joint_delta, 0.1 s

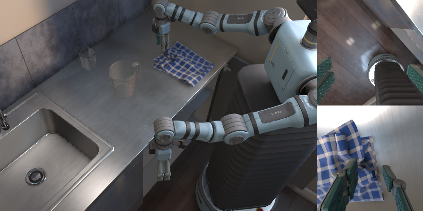R joints 56 34 43 18 -106 -54, 456 -480 994, -7 1 -100, 48 -88 -4, 45. L joints 64 0 42 0 -106 0, 552 212 1013, 0 0 -100, 0 -100 0, 120. Torso joints 443. Camera 675 782 2090, -11 -61 -78, -99 13 4

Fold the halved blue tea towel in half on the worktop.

R474517531534489594500 L501500499500501500500
